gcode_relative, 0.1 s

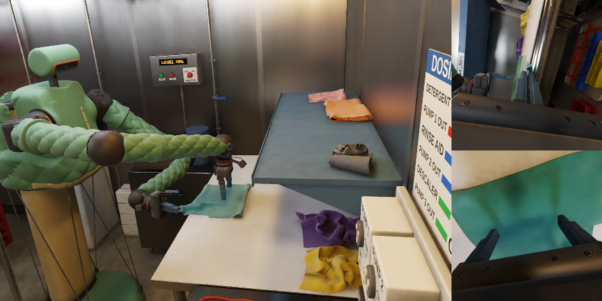R 838 4 942, 0 0 -100, 9 -100 0, 110. L 658 -128 906, 98 -19 -5, -5 0 -100, 2. Base. Camera 1308 -1341 1646, -30 89 -34, 95 30 -8

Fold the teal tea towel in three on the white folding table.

T1 G91 G1 X-0.7 Y0.8 Z-1.8
T2 G91 G1 X0.0 Y0.0 Z0.0 A0.0 B0.0 C0.0 S0.0
